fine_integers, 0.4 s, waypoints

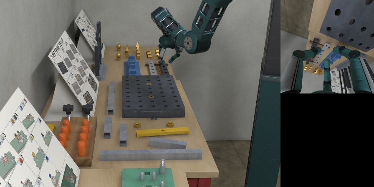R 381 -334 76, 24 -26 -93, 94 31 15, 38, tips 0 -27 153, 24 14 152, -24 14 152. Base. Camera -36 1361 599, 28 -88 -37, -95 -31 1
38068,-33386,7638,16573,22335,-984,3792,0,-2736,15270,2358,1361,15237,-2356,1360,15236,0,0,0

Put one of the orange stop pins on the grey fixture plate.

38025,-33259,7720,16576,22329,-1012,3836,0,-2731,15275,2392,1366,15205,-2389,1364,15204,5486,567,2155
